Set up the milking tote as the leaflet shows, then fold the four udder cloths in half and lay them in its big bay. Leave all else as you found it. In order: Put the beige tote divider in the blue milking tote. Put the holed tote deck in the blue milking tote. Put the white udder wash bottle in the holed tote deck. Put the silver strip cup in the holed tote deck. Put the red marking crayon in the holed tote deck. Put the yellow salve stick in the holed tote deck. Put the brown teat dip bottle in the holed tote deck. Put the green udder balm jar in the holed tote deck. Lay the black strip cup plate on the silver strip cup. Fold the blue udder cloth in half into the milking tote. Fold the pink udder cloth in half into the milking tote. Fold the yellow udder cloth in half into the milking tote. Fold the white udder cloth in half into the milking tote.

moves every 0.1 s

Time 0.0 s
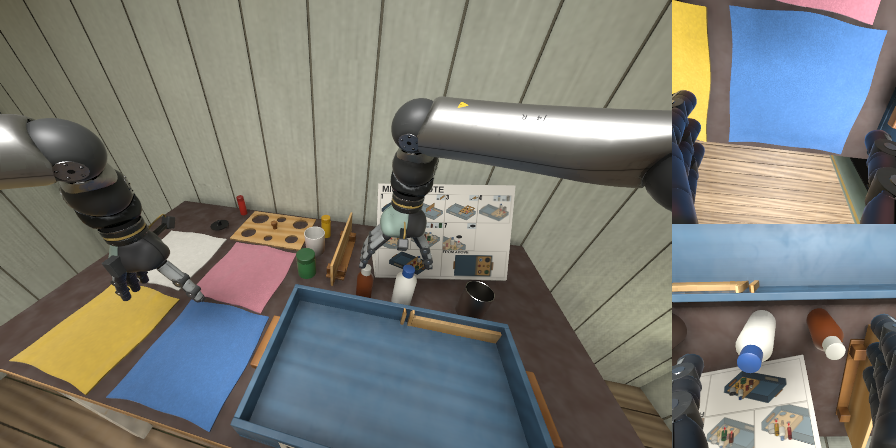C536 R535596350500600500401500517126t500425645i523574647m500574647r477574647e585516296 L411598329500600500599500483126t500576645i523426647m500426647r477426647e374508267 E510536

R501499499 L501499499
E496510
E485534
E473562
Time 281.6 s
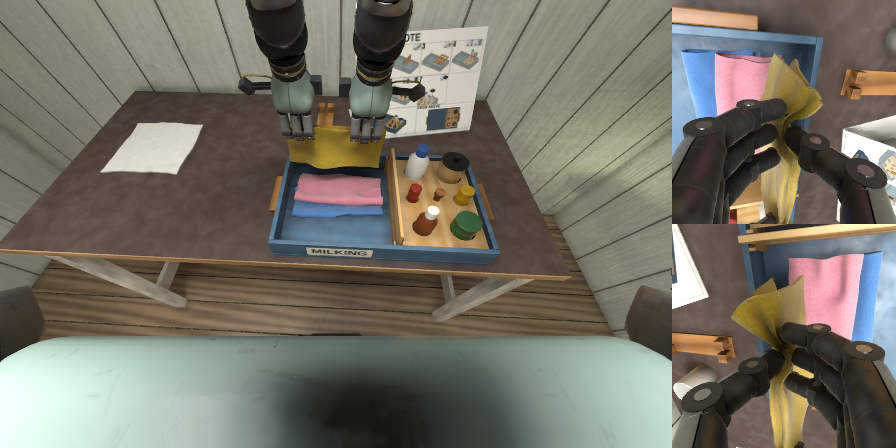C558 R517585367500597526495526404005t500491643i523507645m500513647r477506645e575496306 L482584368501597526505474596004t500509643i523493645m500487647r477491645e421498307 E500558

hold
hold
hold
hold
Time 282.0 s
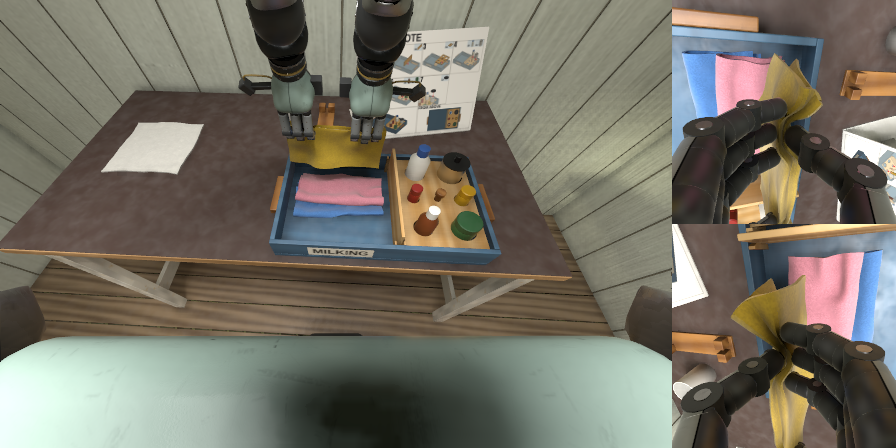C558 R517585367501596526495526404005t500491643i523507645m500513647r477506645e576496306 L482584368501597526505474596004t500509643i523493645m500487647r477491645e422498307 E500558

hold
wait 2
L500500499
R501502501 L502503501
R503506503 L503507503
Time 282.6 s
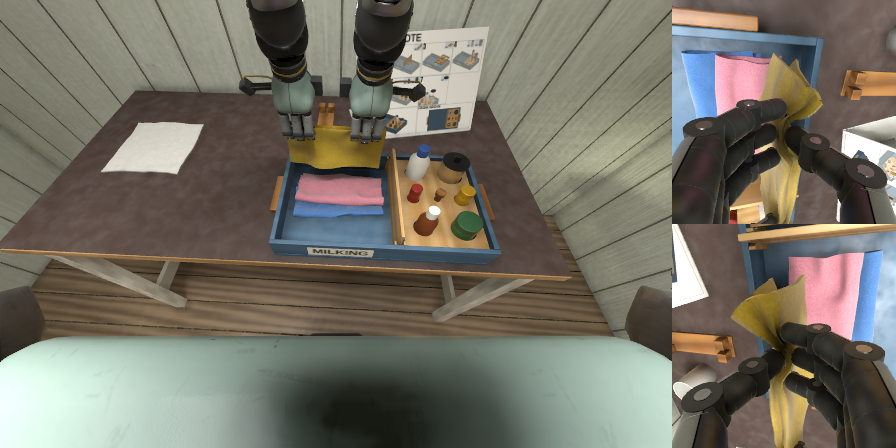C558 R517585367501596526495526404005t500491643i523507645m500513647r477506645e576496306 L482584369501597526505474596004t500509643i523493645m500487647r477491645e422499308 E500558

R505512506 L505513507
R507516509 L507517510
R508517510 L508519512
R507517510501501499500 L507519511
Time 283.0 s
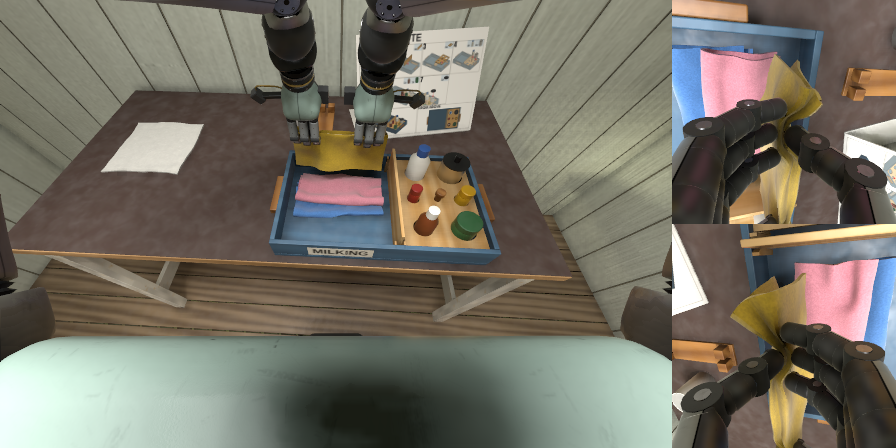C558 R520592371501597526495526404005t500491643i523507645m500513647r477506645e576500309 L485592373501597526505474596004t500509643i523493645m500487647r477491645e426503311 E500558

R505516510 L505518510
R503516510 L504517509
R502515508501500500500 L502514508502500500500
R501513507 L502512507
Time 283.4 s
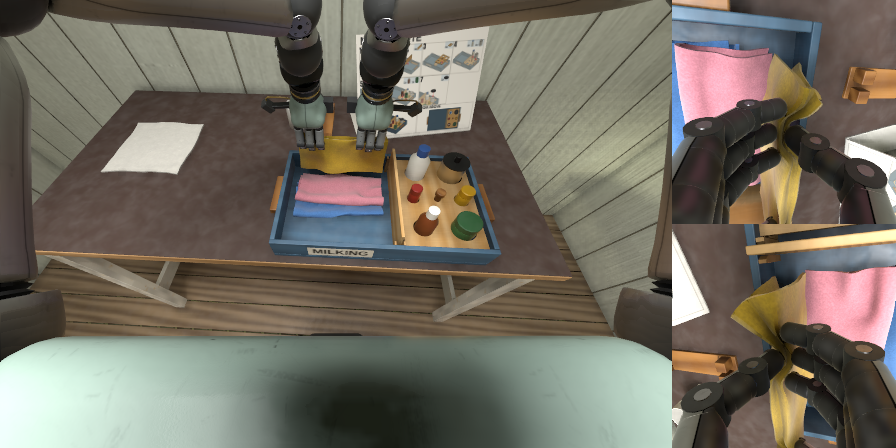C558 R522599376502596527495527404005t500491643i523507645m500513647r477506645e575505312 L487599377501596527505473596004t500509643i523493645m500487647r477491645e430508315 E500558

R500512507502500500500 L501512506502500499500
R501511507502500500500 L500512506
R500513506502500500500 L499513506502500500500
R500513504502500500500 L500514504
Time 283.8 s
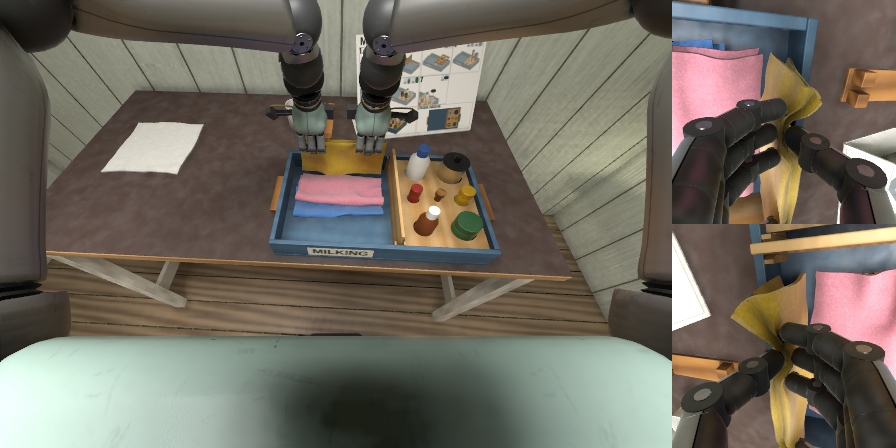C558 R522605379502596529495529404005t500491643i523507645m500513647r477506645e574508314 L487605381502596529505471596004t500509643i523493645m500487647r477492645e431512317 E500558

R500512497503500500500 L500512497503500500500
R500511490504500500500 L499511490504500500500
R499509486504500500500e503501500 L499510486504500499500
R499509485504500500500 L499509485504500499500
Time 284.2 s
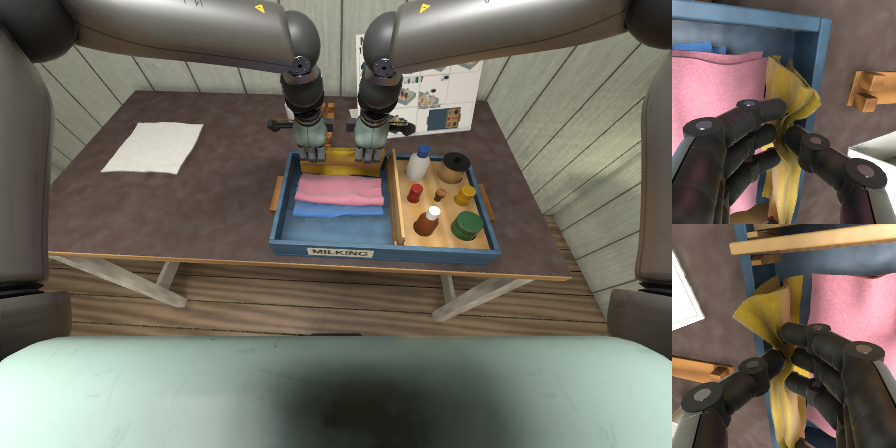C558 R522610377502594533495533406005t500491643i523506645m500513647r477506645e576510314 L487611378502594533505467594004t500509643i523493645m500488647r477492645e428514317 E500558

R500509485503500500500 L499508485503500500500e495500499
R500509485503500500500 L500509485503500500500
R500508485503500500500 L501509485503500500500
R499508485503500499500 L500508484503500500500
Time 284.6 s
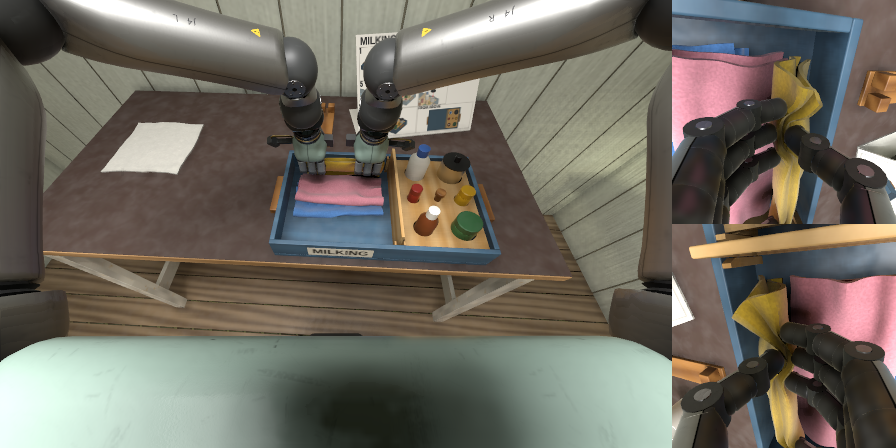C558 R521614371502593538495538408005t500491643i523506645m500513647r477506645e578510314 L487615372502593538505462592004t500509643i523493645m500488647r477492645e425514317 E500558

R499507486503500499500 L499506485
R499507485 L498506486502500500500
R500506485502500500500 L499506486502500500500
R500506484502500500500 L500507485502500500500
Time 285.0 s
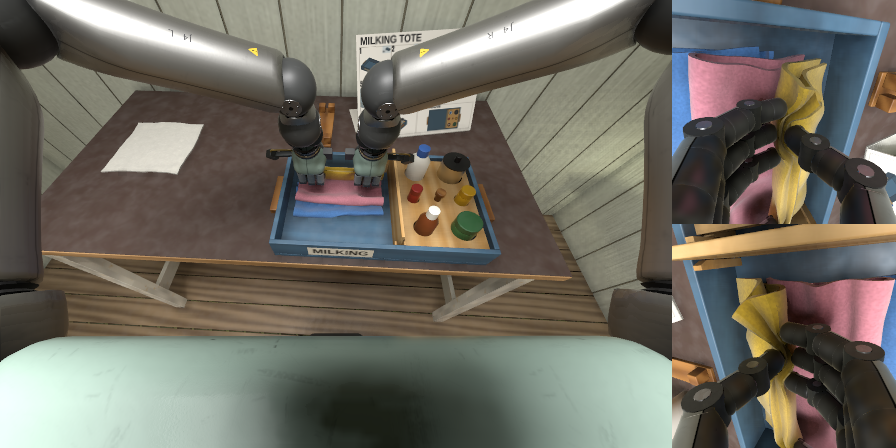C558 R521618365503591541495541409005t500491643i523506645m500513647r477506645e578511315 L487618366502591541505459591004t500509643i523493645m500488647r477492645e424515317 E500558

R500506484502500500500 L499507485502500500500
R499506485502500500500 L498506486502500500500
R499505488502500500500 L499504489502500500500
R499503492 L500503491
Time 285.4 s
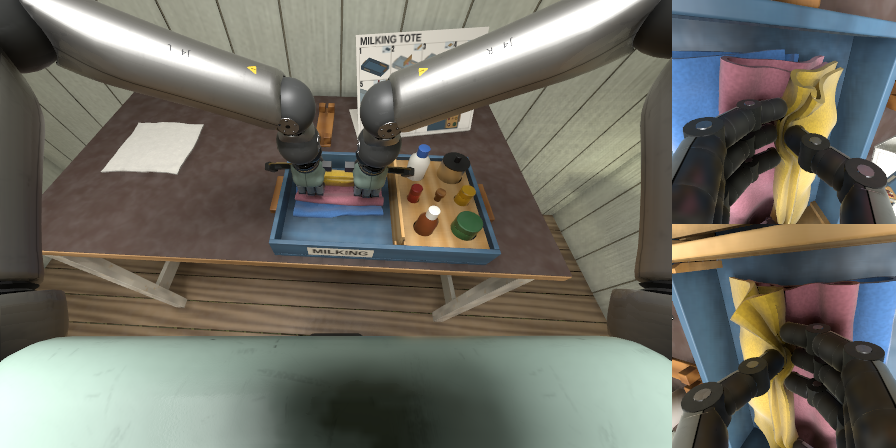C558 R521620359503590544495544410005t500491643i523506645m500513647r477506645e578512315 L486621361502590544505456590004t500509643i523493645m500488647r477492645e423516317 E500558

R500501496 L500502495
R500500498
L500499499
hold
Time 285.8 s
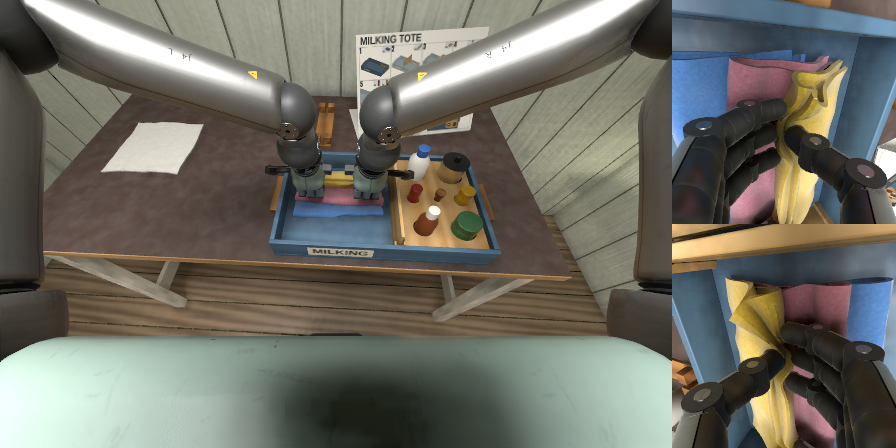C558 R521621358503590544495544410005t500491643i523506645m500513647r477506645e578512315 L486621360502590544505456590004t500509643i523493645m500488647r477492645e423516317 E500558

L500499499501500500500
R500499498501500500500 L500499497
R500499497 L499499495501500500500
R500500494502500500500e497498500 L498498494
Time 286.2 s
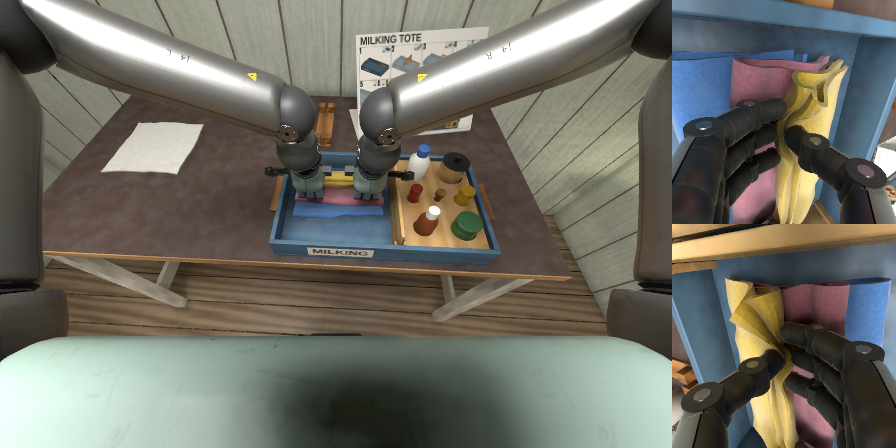C558 R521621358503589545495545411005t500491643i523506645m500513647r477506645e578512315 L486621359502589545505455589004t500509643i523493645m500488647r477492645e423516317 E500558

R500500492 L498498492502500500500
R500500491502499500500 L498499491503500500500
R500499492502500500500i500499500 L498499492t500493497e500498499
R501499494t500505498i500501500m500494498r500501500 L499499495501500500500t500495498i500501500m500506498r500501500e500497499
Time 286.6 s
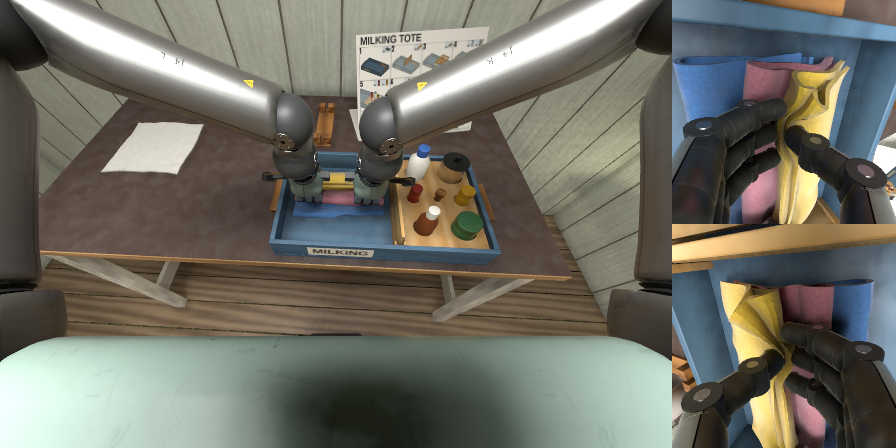C558 R521621355502588547495547412005t500491643i523506645m500513647r477506645e577511315 L485621356503588547505453588004t500509643i523493645m500488647r477492645e423515317 E500558

R500499496t500499500i500504501m500497499r500504501 L499498497t500501500i500496501m500502499r500498501
R500499497t500494502i500507502m500501500r500507502 Lt500506502i500493502m500499500r500495502
R500498497i500505502m500500499 L500498497t500505501i500494501
R500497497t500492501i500507501m500503499r500507501 L500498496t500508501i500493501m500496500r500493501
